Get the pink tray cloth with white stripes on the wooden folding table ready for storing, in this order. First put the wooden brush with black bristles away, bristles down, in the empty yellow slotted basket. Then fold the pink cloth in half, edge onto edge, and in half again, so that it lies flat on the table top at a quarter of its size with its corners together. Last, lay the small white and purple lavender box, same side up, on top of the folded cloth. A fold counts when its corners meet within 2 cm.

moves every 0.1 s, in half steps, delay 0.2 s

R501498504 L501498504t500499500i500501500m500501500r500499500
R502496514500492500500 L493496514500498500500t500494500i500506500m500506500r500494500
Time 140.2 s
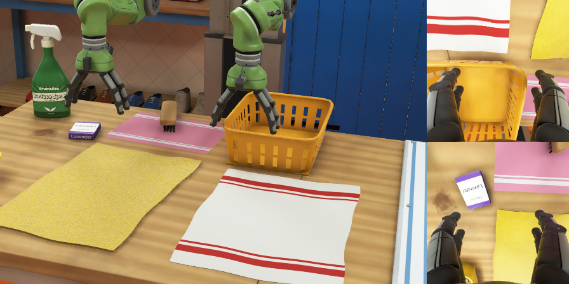C522 R428643661500600500596500472126t518426647i518574647m482574647r482426647e450588736 L522643634500600500404500528126t518574647i518426647m482426647r482574647e544581708

R502494529498482501500 L483492529t500488500i500512500m500512500r500488500
R501490556499464502500 L465486555500494500500t500489500i500512500m500512500r500489500
R500486583499444504500 L445480581500490500500t500491500i500511500m500511500r500489500
R501484601497430505500 L430478600500486500500t500494500i500511500m500511500r500489500
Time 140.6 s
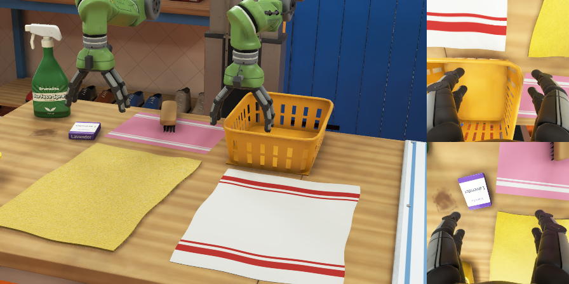C522 R428643665500600499598500480126t518426647i518574647m482574647r482426647e450590738 L520642637500600500404500527113t518565647i518435647m482435647r482565647e544583710

R501482610497424505500 L422476610500486500500t500495500i500511500m500511500r500489500
R499482612500420506500 L421478613502486499500t500495500i500504500m500504500r500496500
R501484612502418506500 L420484611502486499500t500493500i500504500m500504500r500496500
R501484612502420506500 L422498608502486499500i500500499m500500499r500500499
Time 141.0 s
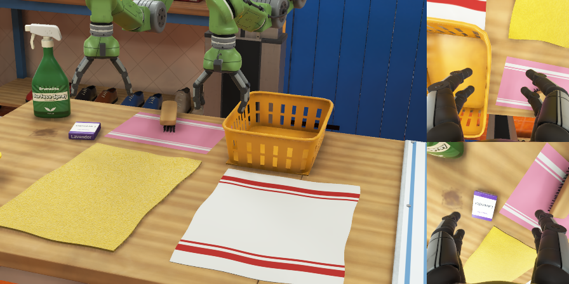C522 R428639685497600495596504528126t518426647i518574647m482574647r482426647e453604754 L506638657500600499402500518091t518556647i518448647m482448647r482552647e540591724

R501484612501420504500 L422512608502486499500t500496501i500514500m500514500r500486500
R501484610501420504500 L420524611504486499500t500501500i500502500m500502500r500498500
R501484603499424504500 L422530610502486501500t500499499i500502500m500502500r500498500
R501486587499436504500 L426534607502486501500t500498499i500496500m500496500r500504500
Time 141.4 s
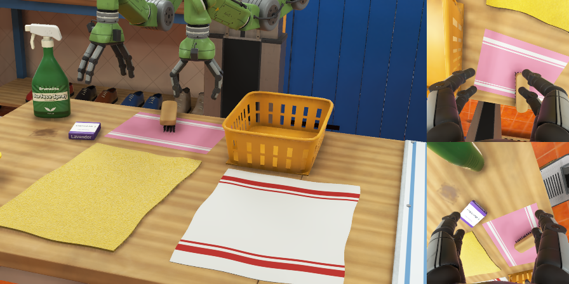C522 R428636707496600492565509575126t518426647i518574647m482574647r482426647e457607774 L489638679500600499400500508079t518550647i518455647m482455647r482545647e535596737

R500490562501454504500 L430532600502486501500
R501496535503474503500 L442528582502490499500
L458520559500492500500
R501500502502498499500 L478510533501496502500
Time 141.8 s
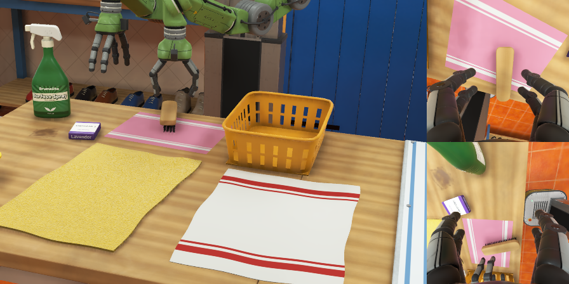C522 R428633723497599489530511595126t518426647i518574647m482574647r482426647e462605790 L474645700500600500400500498079t518548646i518453647m482453647r482547647e531602747

hold
L501500504
hold
hold
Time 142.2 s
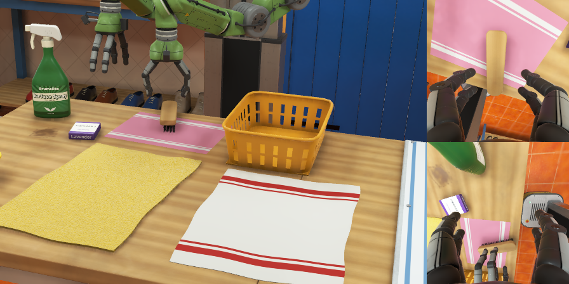C522 R427634723497599490528510595126t518426647i518574647m482574647r482426647e462605791 L470647706500600500400500496080t518548646i518453647m482453647r482548647e529604751

Re508468514
Re508468514
R505498503 L504498501
hold
hold
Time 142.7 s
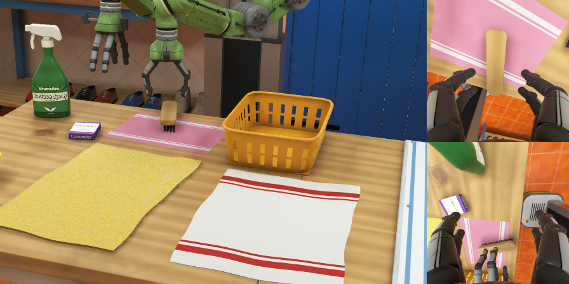C522 R427633723497599490528510595126t518426647i518574647m482574647r482426647e462604791 L470647706500600500400500496080t518548646i518453647m482453647r482548647e529604751

hold
L504516499500498500500t500496500i500503500m500503500r500497500
L507536494500496500500t500490500i500509500m500509500r500492500
L509558494500494500500t500488500i500512500m500512500r500488500
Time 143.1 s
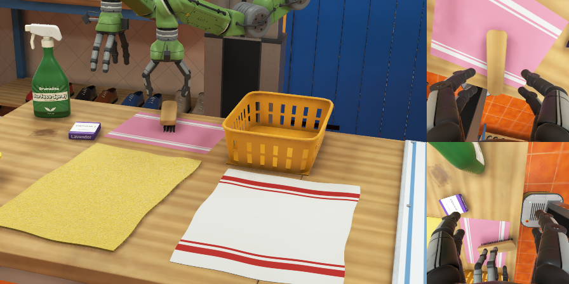C522 R428633724497599490528510595126t518426647i518574647m482574647r482426647e462604791 L470647706500600500400500496080t518548646i518453647m482453647r482548647e530604751

L507564494t500489500i500512500m500512500r500488500
L503554497t500489500i500512500m500512500r500488500
L502534499t500488500i500512500m500512500r500488500
L503518503t500498499i500504499m500504499r500496499
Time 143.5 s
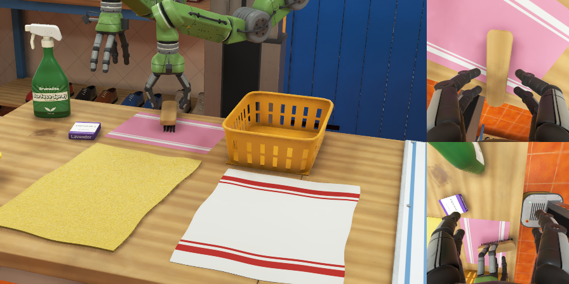C522 R428633723497599490528510595126t518426647i518574647m482574647r482426647e462604791 L471657705500600500400501493057t518536647i518463647m482463647r482537647e531609751

Lt500495498i500509497m500510497r500491497
Lt500488496i500518494m500518494r500482494
Lt500484496i500522493m500522493r500477493
L502498499500498500500t500485496
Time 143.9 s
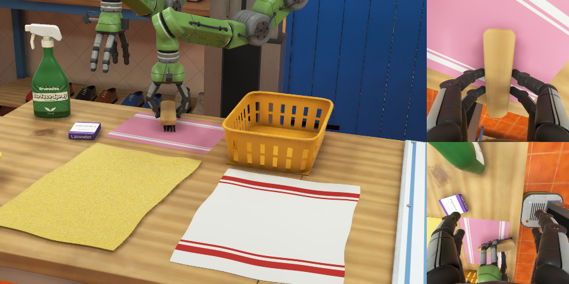C522 R428633724497599490528510595126t518426647i518574647m482574647r482426647e462604791 L471662705500600500400500493042t518530646i518471646m482471646r482529646e531610751

hold
L502498501
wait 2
L502494501
L502480501
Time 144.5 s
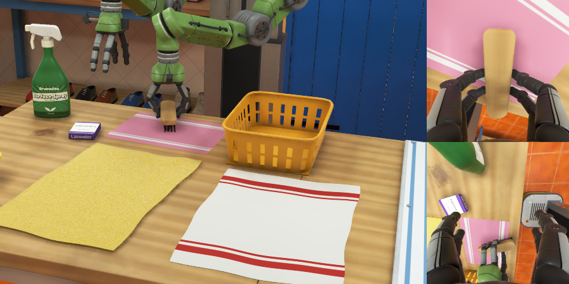C522 R428633723497599490528510595126t518426647i518574647m482574647r482426647e462604791 L471662705500600500400500492039t518528646i518472646m482472646r482528646e531610751

L502460501
L502430501
L502406501
L500390500
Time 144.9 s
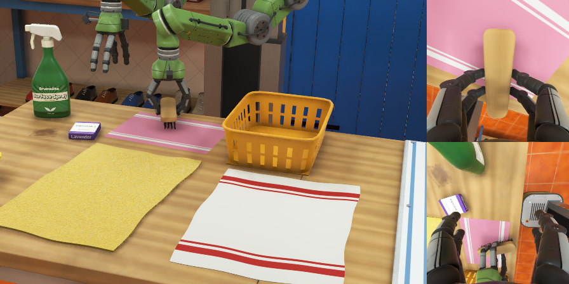C522 R428633723497599490528510595126t518426647i518574647m482574647r482426647e462604791 L471659705500600500400500492039t518528646i518472646m482472646r482528646e531609751

L501392502
L501412502
L502442501
L502472501
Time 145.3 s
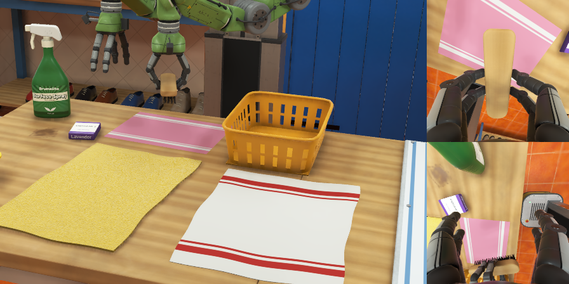C522 R428633724497599490528510595126t518426647i518574647m482574647r482426647e462604791 L471639705500600500400500492039t518528646i518472646m482472646r482528646e529600750

L502488501
hold
hold
L522498490
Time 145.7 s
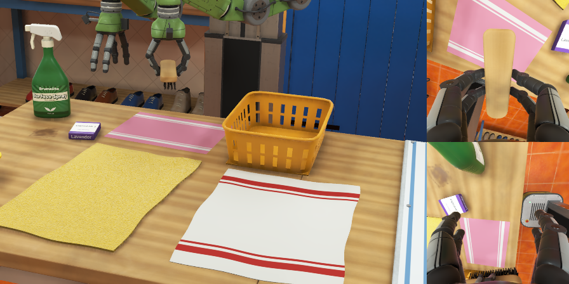C522 R428633723497599490528510595126t518426647i518574647m482574647r482426647e462604791 L471631705500600500400500492039t518528646i518472646m482472646r482528646e528595749

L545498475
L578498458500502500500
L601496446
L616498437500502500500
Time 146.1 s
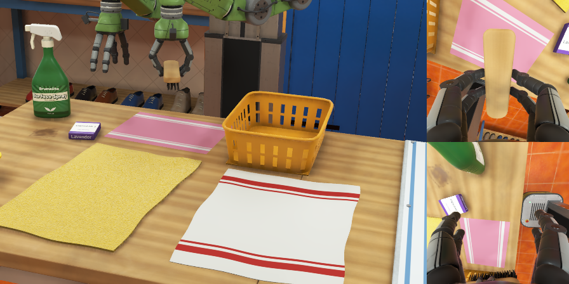C522 R428633724497599490528510595126t518426647i518574647m482574647r482426647e462604791 L475631702500600500400500492039t518528646i518472646m482472646r482528646e531595749

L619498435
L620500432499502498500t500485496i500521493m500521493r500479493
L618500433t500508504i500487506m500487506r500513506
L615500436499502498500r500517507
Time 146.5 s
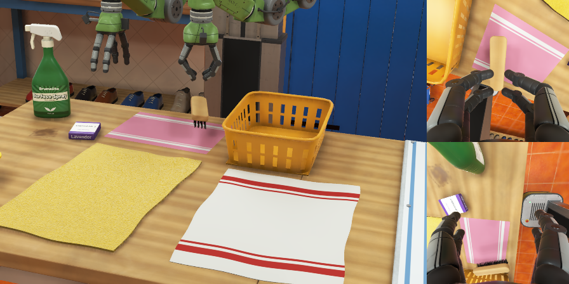C522 R428633723497599490528510595126t518426647i518574647m482574647r482426647e462604791 L496631690499600500400499493011t518516642i518489641m482489641r482511641e541594747

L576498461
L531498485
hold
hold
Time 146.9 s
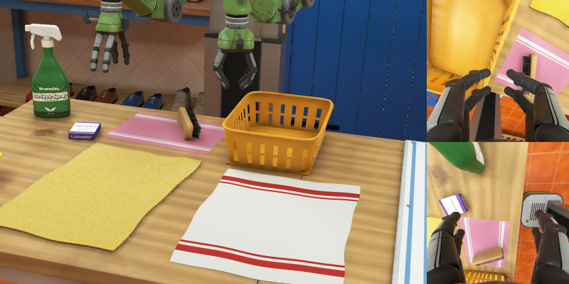C522 R428633723497599490528510595126t518426647i518574647m482574647r482426647e462604791 L517631677499600501400499495029t518523646i518478646m482478646r482522646e549593743

R514500496500508500500t500504500i500496500m500496500r500504500 L502498501500494500500t500504500i500496500m500496500r500504500
R532500489501518498500t500509500i500491500m500491500r500509500e505494495 L505496496500484500500t500510500i500491500m500491500r500510500
R560500476503532497500t500512500i500489500m500489500r500511500 L509496494500472500500t500514500i500486500m500486500r500514500
R580500468505544496500t500510500i500489500m500489500r500511500 L512494491501462498500t500516500i500483500m500483500r500517500
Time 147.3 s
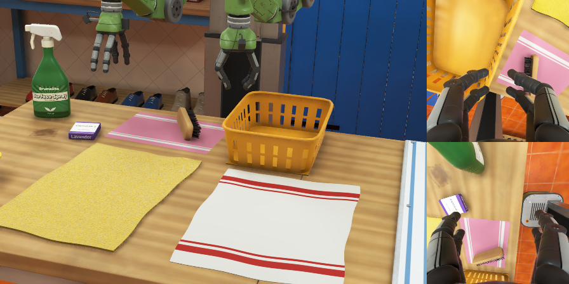C522 R429633723497599490530510595126t518427647i518573647m482573647r482427647e463605791 L518631677500600500400500493033t518525646i518475647m482475647r482524647e549593743

R595502462505552496500t500507500i500489500m500489500r500511500 L513496488501454498500t500512500i500487500m500487500r500513500
R599502461505554495500t500505500i500489500m500489500r500511500 L513494486501452498500
R601504460505554495500t500505500i500489500m500489500r500511500 L511494489499450498500
R599504461505556495500t500506500i500489500m500489500r500511500 L512494491499450498500
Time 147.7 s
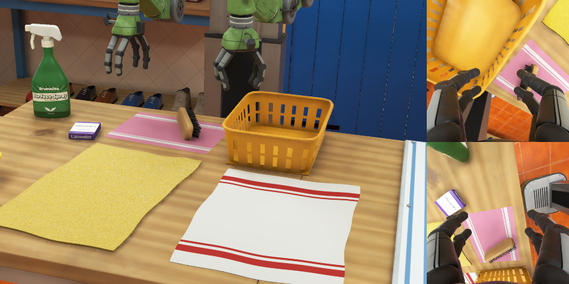C522 R443634717497600494556507583102t518441647i518558647m482558647r482442647e465604788 L520630675501600501405501469068t518542647i518459647m482459647r482542647e549592741

R593508462505552495500t500507500i500496500m500496500r500504500 L512494491501450498500
R588518464503548495500t500508500i500496500m500496500r500504500 L511494489501452498500i500499500
R578530466501542496500t500503500i500499500m500499500r500501500 L511494487501452498500
R569538471499538496500t500504500i500487499m500487499r500513499 L511494489501452498500
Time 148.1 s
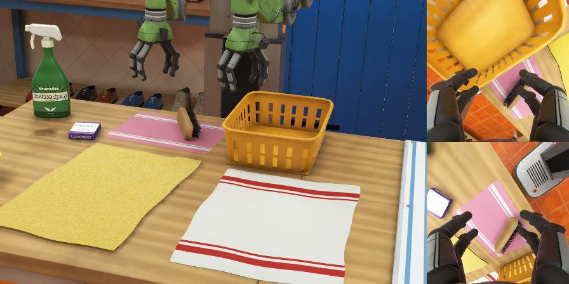C522 R463635709498600499583502556082t518448647i518546647m482546647r482454647e469601781 L522629672502600502422503438073t518545647i518456647m482456647r482545647e549592738

R560542476499532496500t500499500i500499500m500499500r500501500 L511494489499454498500
R554542479498528499500t500501500i500499500m500499500r500501500 L510494491499456498500
R541532483498522499500t500503500i500505500m500505500r500495500 L509494494500466500500
R528520490498514499500 L506496498500478500500
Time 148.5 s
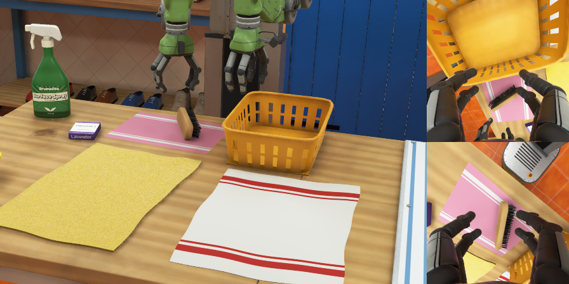C522 R478643702500600501595500531071t518453647i518539647m482539647r482461647e473608774 L524629669502600504447505415073t518545647i518455647m482456647r482545647e549591735

R512510497 L502498501500490500500
R502502501500502500500 L501498502
hold
R499498502 L499498502500500500500
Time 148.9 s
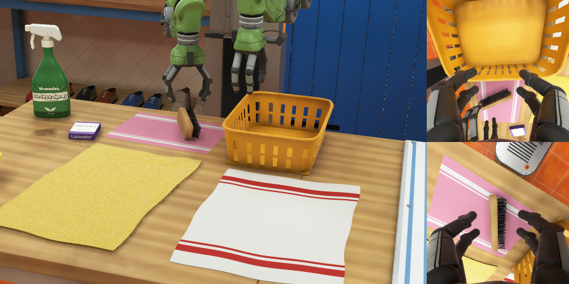C522 R485648699500600500598500521072t518456647i518544647m482544647r482456647e475612771 L526628668502600504463505407073t518545647i518455647m482456647r482545647e549590734

hold
R501502502t500502500i500497500m500497500r500503500
R501516502t500508500i500492500m500492500r500508500
R501536502t500511500i500488500m500488500r500512500
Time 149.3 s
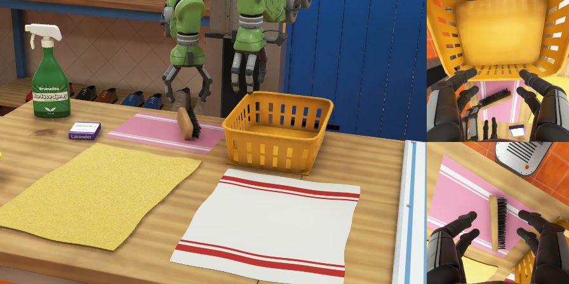C522 R484648699500600500598500520072t518456647i518544647m482544647r482456647e475612771 L526628668502600505464505407073t518545647i518455647m482456647r482545647e549590734

R499556502t500512500i500488500m500488500r500512500e497522511
R499564502t500512500i500488500m500488500r500512500
R499556504t500513500i500488500m500488500r500512500
R501536502498500499500t500505499i500494499m500494499r500506499
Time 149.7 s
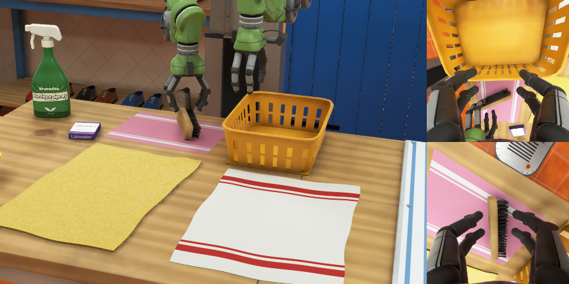C522 R484657699500600501598500520048t518468647i518532647m482532647r482468647e475615772 L526628668502600505463505407073t518545647i518455647m482456647r482545647e549590734

R501516502t500512495i500481494m500482494r500518494
R501504502t500522490i500467485m500469486r500531486
Rt500526488i500462482m500464483r500537482
Rt500526489i500462482m500463483r500537483
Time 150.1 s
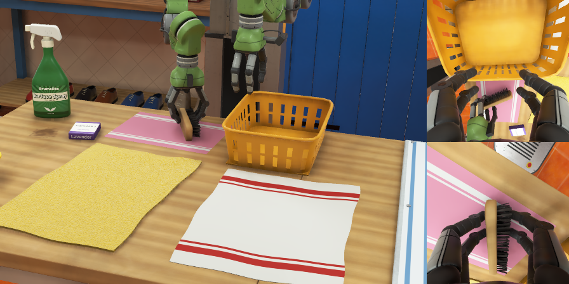C522 R485664699500600500598500520035t518475646i518526646m482525646r482474646e474618774 L526628668502600505463505407073t518545647i518455647m482456647r482545647e549590734

Ri500462482r500537483
Rm500463483
hold
R499496502
R499486502
R499472502
R501452502
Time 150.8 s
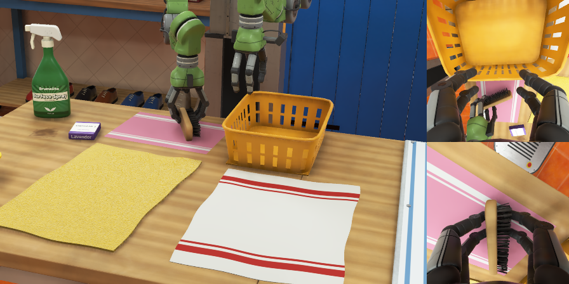C522 R484663699500600500598500520033t518476646i518526646m482525646r482475646e474618774 L526628668502600505463505407073t518545647i518455647m482456647r482545647e549590734

R501440502
R501442502
R501456502
R501478502
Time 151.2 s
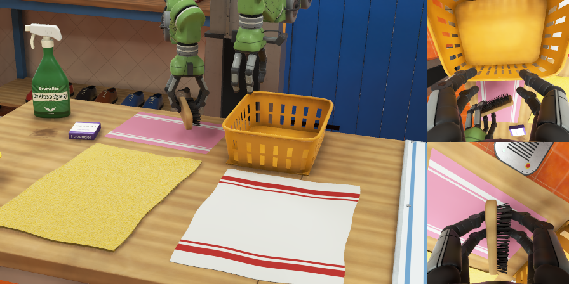C522 R484654699500600499598500520033t518476646i518526646m482525646r482475646e475615773 L526628668502600505463505407073t518545647i518455647m482456647r482545647e549590734

hold
Re499490498 Le499502498
hold
hold
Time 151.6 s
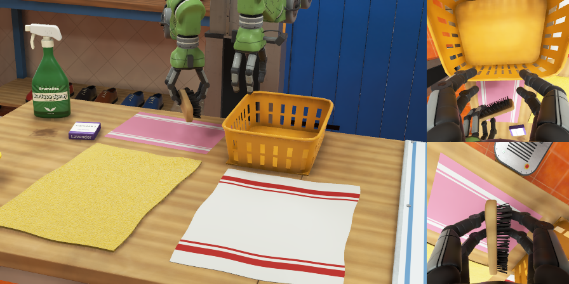C522 R485650699500600500598500520033t518476646i518526646m482525646r482475646e475613771 L526628668502600505463505407073t518545647i518455647m482456647r482545647e549590734

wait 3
R499498502
R497498503
hold
hold
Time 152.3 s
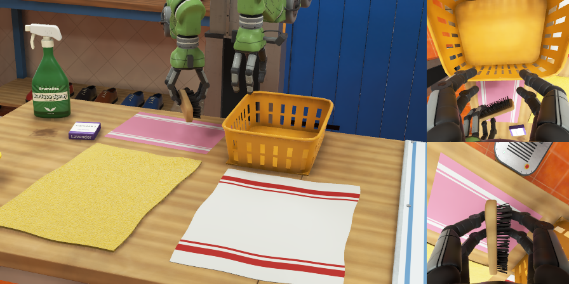C522 R485650699500600500598500520033t518476646i518526646m482525646r482475646e475612772 L526628668502600505463505407073t518545647i518455647m482456647r482545647e549590734

hold
R500496500499494504500
R498494499496486509500
R496492495493476514500
R496492493491466519500
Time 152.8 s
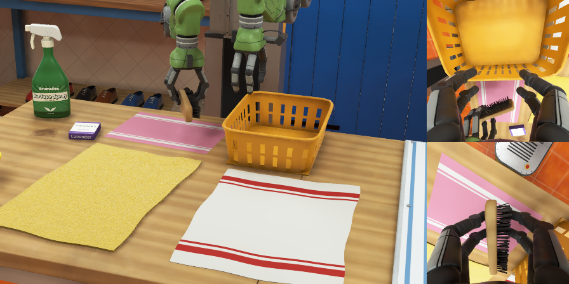C522 R484650699499600500598501522033t518476646i518526646m482525646r482475646e475612772 L526628668502600505463505407073t518545647i518455647m482456647r482545647e549590734

R495492491488460524500
R495492491487458528500
R494492491483460529500
R495492491479462529500
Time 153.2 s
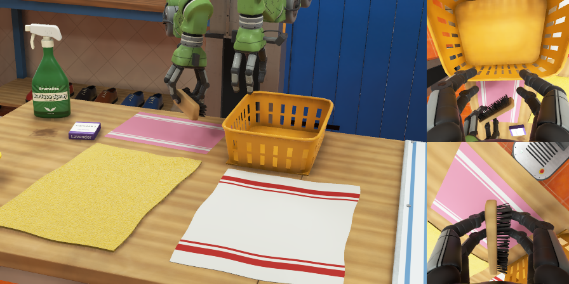C522 R483649697487599493590515542033t518476646i518526646m482525646r482475646e477612773 L526628668502600505463505407073t518545647i518455647m482456647r482545647e549590734

R495494491476462527500
R495494491474462526500
R496496493472464526500
R495494491469464525500
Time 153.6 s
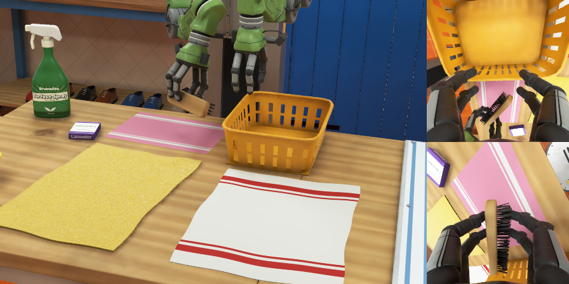C522 R481647694472593474570538561033t518476646i518526646m482525646r482475646e478615780 L526628668502600505463505407073t518545647i518455647m482456647r482545647e549590734

R495496491467464523500
R495496491466466522500
R496498493464470520500
R498496492460474519500 L499498502
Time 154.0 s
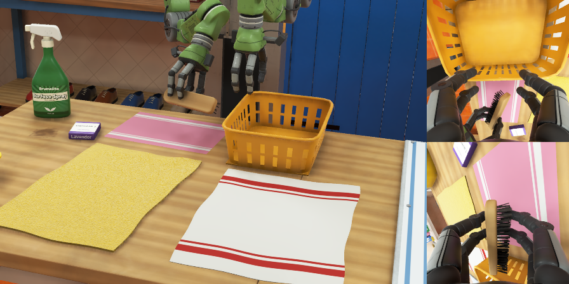C522 R480646690467579449544561566033t518476646i518526646m482525646r482475646e475620791 L526628668502600505463505407073t518545647i518455647m482456647r482545647e549590734

R498498494455482518500 L485498506
R501498496453488519500 L466498513e485490500
R503500497451494519500 L439496521e475478507
R503500497451498519500e489514522 L416496525e466476505
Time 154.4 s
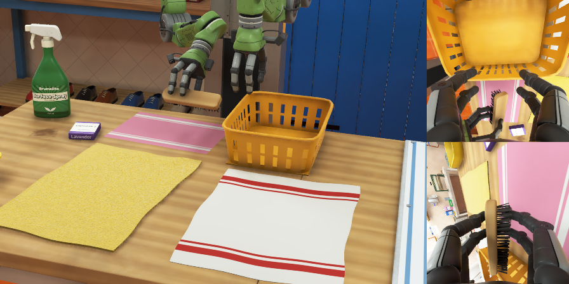C522 R480645688468557425523582553033t518476646i518526646m482525646r482475646e470624805 L525628668502600505463505407073t518545647i518455647m482456647r482545647e549590734

R505498496451500519500e492506510 L402494529e459476503
R505498495455500516500e497502503 L406494528500500500500e459476503
R503502497464498512500 L425498522e468476503
R504500499475498509500e500508500 L450498516e478484502
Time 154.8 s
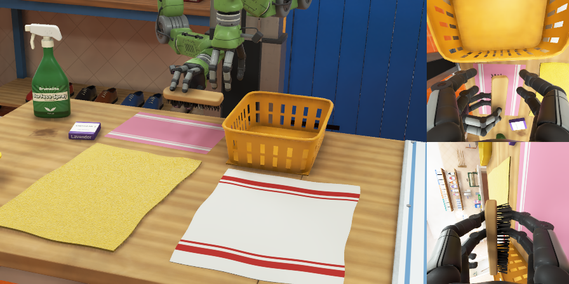C522 R480644686464525410509597523033t518476646i518526646m482525646r482475646e467626811 L509627673502600505463505407073t518545647i518455647m482456647r482545647e542585735

Ri500461481 L478498510
L493496506
hold
L502498501
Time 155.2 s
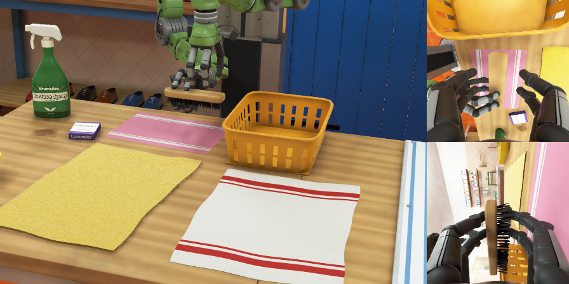C522 R481644685464505407502600505033t518476646i518526646m482525646r482475646e468628810 L497627676503600505463506407073t518545647i518455647m482456647r482545647e537582736

L502502501t500497500i500502500m500502500r500497500
L502516501t500491500i500508500m500508500r500492500
L503532503t500488500i500512500m500512500r500488500
L504550505t500488500i500512500m500512500r500488500
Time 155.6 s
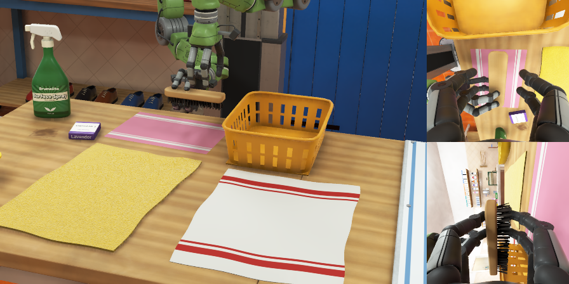C522 R481644685464505407502600505033t518476646i518526646m482525646r482475646e468628810 L498627676502600505463505407073t518544647i518455647m482456647r482544647e537582736

L504556507t500488500i500512500m500512500r500488500
L504548505t500493500r500492500
L503530503t500493498i500512497m500512497r500489497
L501516504t500483494i500525491m500526491r500476492
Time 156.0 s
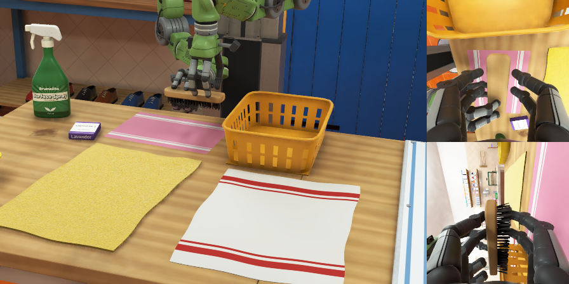C522 R481644685463506407502600505033t518476646i518526646m482525646r482475646e468628810 L498636676502600505463506407045t518530647i518469647m482469647r482531647e538588737

L501508504t500473489i500538483m500539482r500463484
Lt500472489i500538483m500539482r500462483
hold
hold
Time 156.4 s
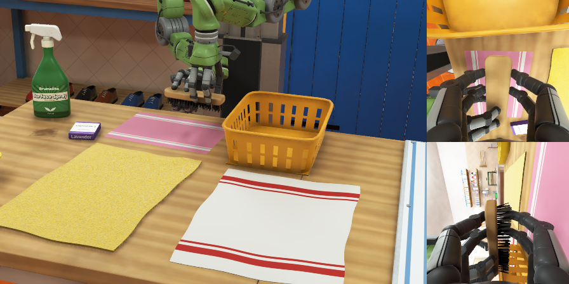C522 R481644685463506407501600506033t518476646i518526646m482526646r482476646e467628810 L498640676502600505463505407038t518527646i518473646m482472646r482527646e538590737

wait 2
Rt500513496i500479493m500479493r500519494
Rt500499500i500499500m500499500r500501500
Ri500501500m500501500r500499500
Rt500498500i500501500r500498500
Rt500498500i500501500m500499500r500498500
Rt500497500i500501500m500500499r500497500
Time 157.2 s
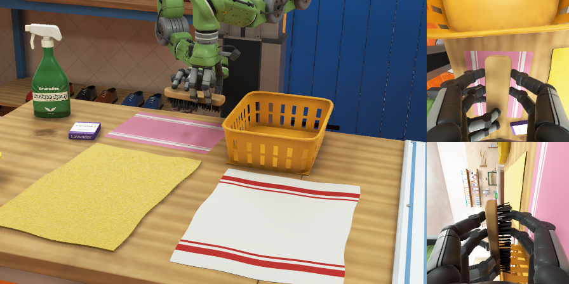C522 R481644685464506407502600505038t518475646i518529646m482529646r482475646e467628810 L498640676502600505464505407038t518527646i518472646m482472646r482527646e539591737

Rt500491501i500507500m500506500r500491501
Rt500486501i500514500m500513500r500485501
Rt500483500i500521499m500520499r500481500
Rt500482500i500519500m500520500r500481500
Rt500482500i500517500m500517500r500481500
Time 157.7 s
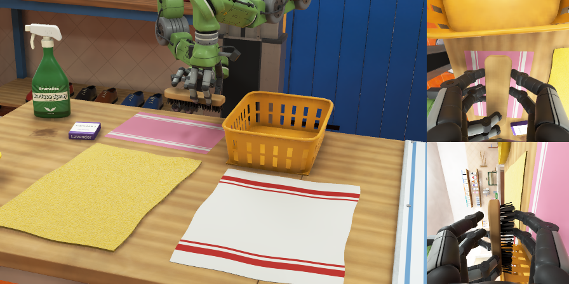C522 R481643685464505407502600505055t518465647i518536647m482536647r482467647e468628810 L498641677502600505464505407038t518527646i518472646m482472646r482527646e539591737

Rt500484500i500515500m500515500r500481500
Rt500486500i500513500m500512500r500484500
Rt500489500m500508500
hold
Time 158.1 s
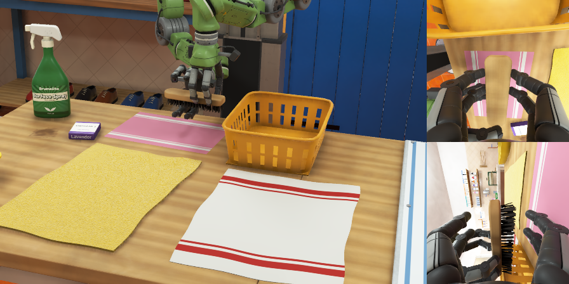C522 R481644685463505407502600505100t518443647i518559647m482559647r482443647e468628810 L498641677502600505463505407038t518527646i518472646m482472646r482527646e538591737

hold
Rt501501500
hold
Rt500501500
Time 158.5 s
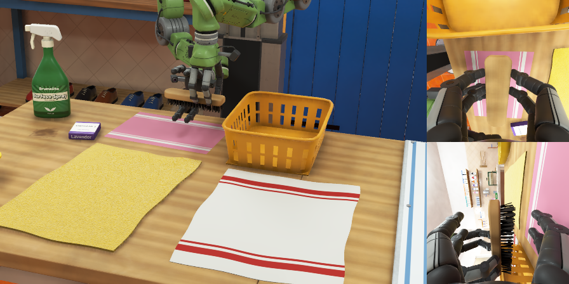C522 R481644685463505407502600505120t518432647i518567647m482567647r482433647e468628810 L498641677502600505463505407038t518527646i518472646m482472646r482527646e538591737

hold
R502498508
R506498515
R512498530
R518496545
R517496555502500499500 L502492501
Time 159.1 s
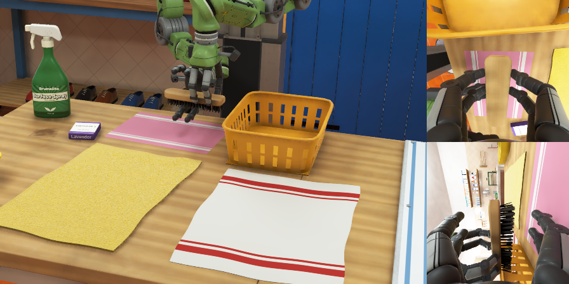C522 R481644686464506407502600505119t518433647i518567647m482567647r482433647e467628811 L498641677502600505463505407038t518527646i518472646m482472646r482527646e538591737

R512498559506500498500 L502482501
R498500554513498494500 L507468496500502500500
R484502548523498492500 L512454492500506500500
R472504543528498490500 L521454486498514501500
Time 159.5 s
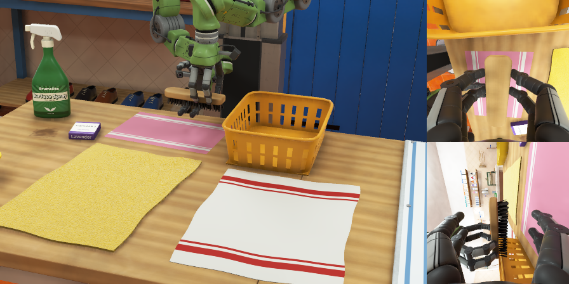C522 R484643696464508407503600507119t518433647i518567647m482567647r482433647e462627816 L498640677502600505463505407038t518527646i518472646m482472646r482527646e539590737

R465506540532496489500 L534464480498526501500
R463508539534496489500 L546480477501536502500
R462506537536496488500 L553490473501542502500
R464506537536496488500 L554496471499546502500
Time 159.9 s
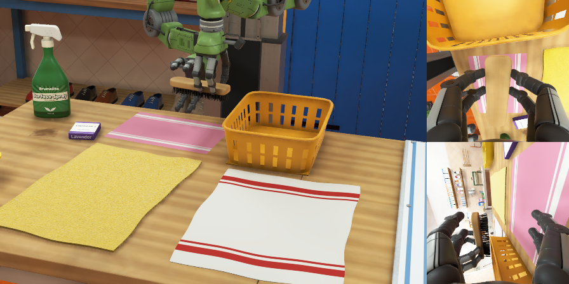C522 R480645705467527410509596526119t518433647i518567647m482567647r482433647e456623825 L502632674503600504454505411038t518527646i518472646m482472646r482527646e540585736

R464506537534496489500 L556496470499548502500
R462508537534496489500 L557498472498548501500
R462508537534496489500 L555496473498546501500
R466510536534498489500 L555498473499546502500
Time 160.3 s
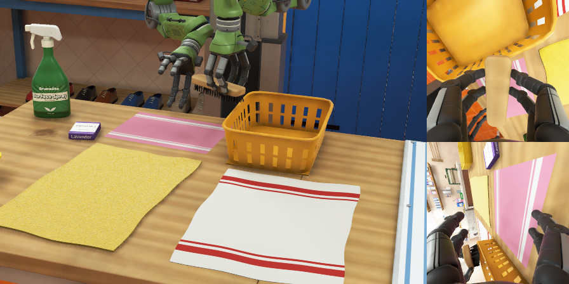C522 R472647713473552419516586549119t518433647i518567647m482567647r482433647e457619834 L513631667502600503429504430038t518527646i518472646m482472646r482527646e544582734

R470514533536500488500 L556496470499548502500
R475518530536502488500 L557498472499548502500
R476522527536504488500 L556496470498548501500
R478522525537504490500 L555502473498546501500
